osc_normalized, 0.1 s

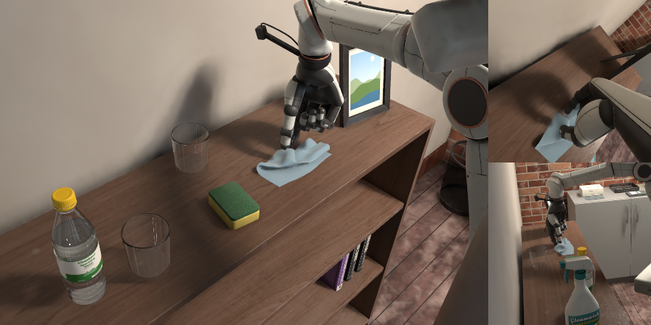R 563 276 989, -43 26 -86, 75 -43 -50, 14, tips 21 41 176, 28 91 178, 3 62 106, -14 57 94, -30 55 85. Camera -340 378 1631, 79 0 -62, 3 -100 3

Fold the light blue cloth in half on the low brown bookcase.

[0.001, 0.002, -0.006, -0.005, -0.001, 0.002, 0.78, 0.000, 0.000, 0.000, 0.007, 0.000, 0.000, 0.000, 0.000, 0.000, 0.000, 0.000, 0.000, 0.000, 0.000, 0.000]
